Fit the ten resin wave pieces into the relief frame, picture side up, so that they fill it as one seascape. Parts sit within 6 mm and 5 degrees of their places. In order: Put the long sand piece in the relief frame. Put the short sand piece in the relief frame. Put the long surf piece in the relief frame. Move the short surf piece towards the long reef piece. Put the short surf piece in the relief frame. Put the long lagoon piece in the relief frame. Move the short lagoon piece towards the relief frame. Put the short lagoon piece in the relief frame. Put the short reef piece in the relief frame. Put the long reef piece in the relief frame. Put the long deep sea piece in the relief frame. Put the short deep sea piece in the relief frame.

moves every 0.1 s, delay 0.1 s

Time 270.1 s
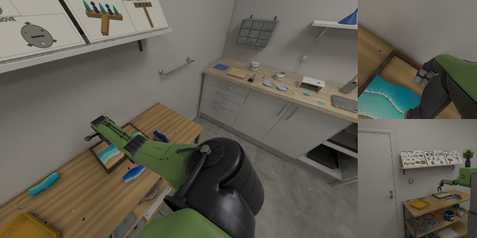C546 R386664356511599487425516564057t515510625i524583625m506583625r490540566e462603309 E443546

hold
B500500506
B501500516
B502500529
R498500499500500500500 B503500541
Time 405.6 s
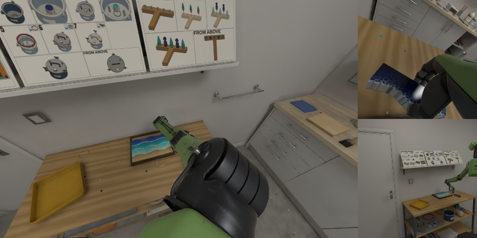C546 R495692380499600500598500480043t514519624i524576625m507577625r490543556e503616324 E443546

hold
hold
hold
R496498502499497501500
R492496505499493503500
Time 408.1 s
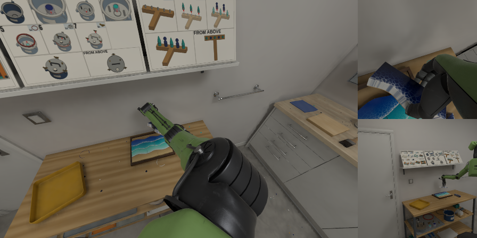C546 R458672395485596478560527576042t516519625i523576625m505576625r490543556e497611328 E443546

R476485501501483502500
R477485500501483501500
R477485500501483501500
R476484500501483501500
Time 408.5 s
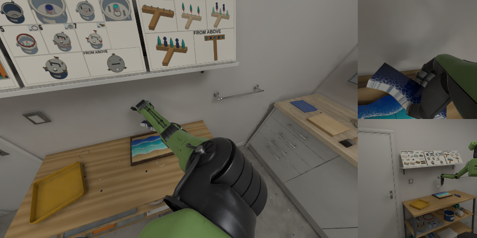C546 R449666396489596475539527588042t515519624i523576625m505576625r490543556e493609328 E443546

R475483500501483501500
R475482499501483501500
R475482499502483500500
R474482499502483500500
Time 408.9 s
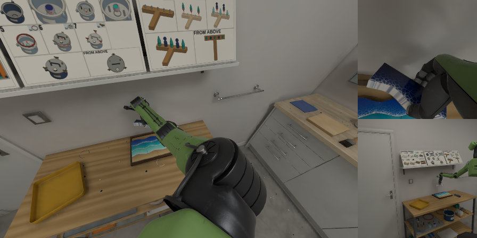C546 R439660396495597475516526595042t515519624i523576625m505576625r490543556e488606328 E443546

R474481500502483500500
R475480502503483500500
R479480502504485500500
R482481501504487501500
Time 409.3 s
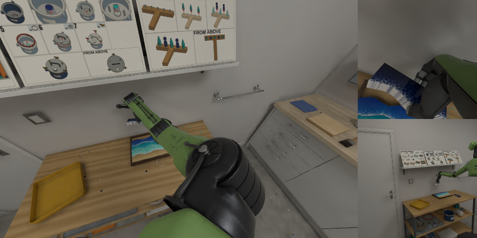C546 R429652396501597477492523597042t515519624i523576625m505576625r490543556e482602328 E443546

R486484501503490501500
R490489501502493500500
R494494501501496500500
hold
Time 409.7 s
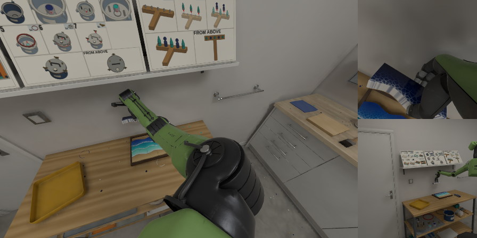C546 R424646397504598482478519596042t515519624i523576625m505576625r490543556e479599329 E443546

Rt502540486i499479495m501480493
hold
hold
R500502499
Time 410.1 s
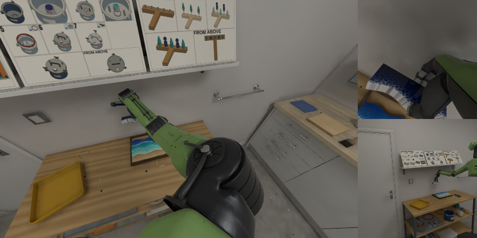C546 R423646397504598482476518595042t513519624i524576625m507577625r490543556e479599329 E443546

R500507500e500508500
R500513500t505538487i498480495e500516500
R500518500e500522500
R500522500e500523500
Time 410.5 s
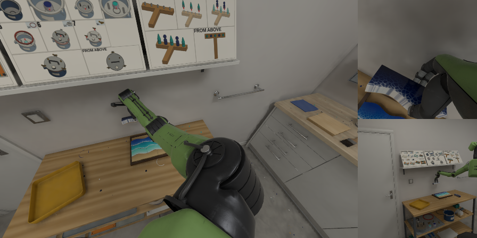C546 R423646397504598482476518595042t512519624i525576625m507577625r490543556e479599329 E443546

R500528500e500524499
R500529499t506538487i497481495e500524499
R500525499t507538487e500523499
R500520500e500522500
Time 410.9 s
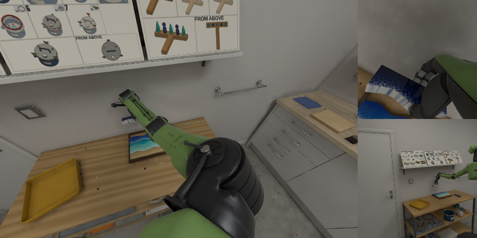C546 R423648397504598482476518595042t512519624i525576625m507577625r490543556e479599329 E443546

R500521500e500523500
R500522500e500523500
R500522499e500523500
R499520499e500522500
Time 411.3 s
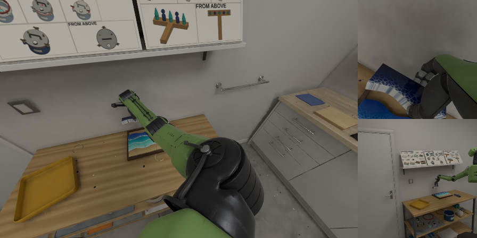C546 R423648397504598482476518595043t514519624i524576625m507577625r490543556e479599329 E443546

R499521499t505539486i498480495m498479493e500522500
R500521500e500522500
R500521500e500522500
R500521500e500522500
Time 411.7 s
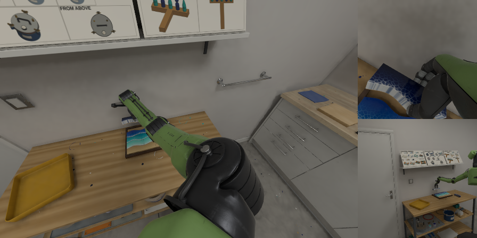C546 R423648397504598482476518595043t514519624i524576625m506577625r490543556e479599328 E443546

R500520500e500522500
R500521500e500522500
R500521500e500523500
R500519499e500523500
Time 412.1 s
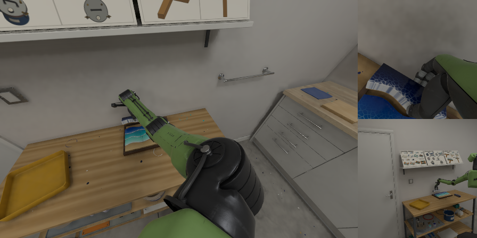C546 R423648397504598482476518595043t515519624i524576625m506577625r490543556e479599329 E443546

R500514499e500521500
R500508500
R500502500
hold
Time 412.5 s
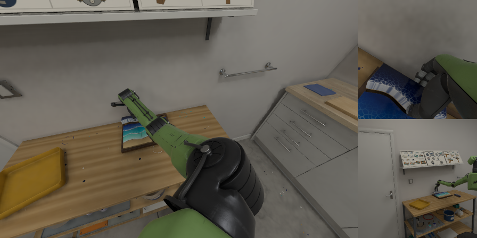C546 R423646397504598482476518595043t515519624i524576625m506577625r490543556e479599329 E443546

hold
hold
hold
hold
R499501500499500500500
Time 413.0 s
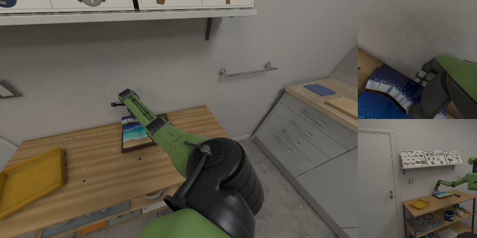C546 R423647397504598482476518595043t515519624i524576625m506577625r490543556e479599329 E443546

R499502501498500499500
R499502502
R499501503499500500500
R500502502499501500500
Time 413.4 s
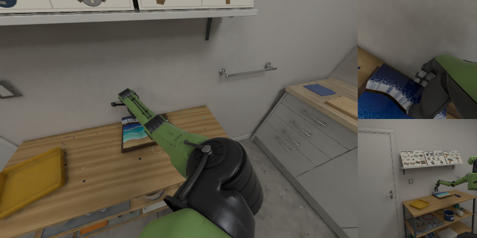C546 R423647397505598480477520595043t515519624i524576625m506577625r490543556e478597329 E443546

R500501501
R500499500500500500500 B500500500
hold
hold
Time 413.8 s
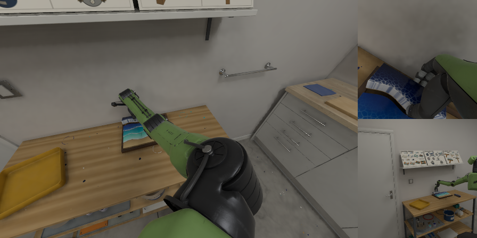C546 R423648398505598480477521595043t515518624i524576625m506576625r490543556e477596330 E443546

hold
hold
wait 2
R500500500502500501500
R501501499504499502500
